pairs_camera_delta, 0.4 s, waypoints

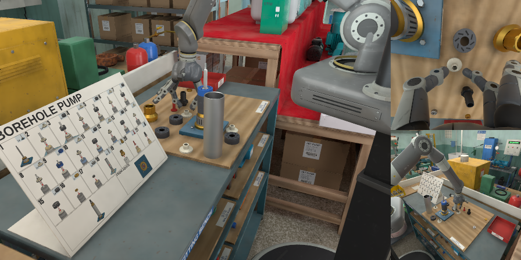R -36 -103 1232, -5 87 48, -95 -18 23, 31, tips 0 -28 175, 30 115 165, 0 26 178, -30 124 157. Base. Camera 546, 0 -88 -47

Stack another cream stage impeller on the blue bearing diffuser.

position x=+1 y=+18 z=+9 grip=+2 thumb thumb_x=+0 thumb_y=-1 thumb_z=+0 index index_x=+0 index_y=+6 index_z=-5 middle middle_x=+0 middle_y=+1 middle_z=+0 ring ring_x=+0 ring_y=+1 ring_z=-1 | base forward=+0 left=+0 turn_left=+0.0
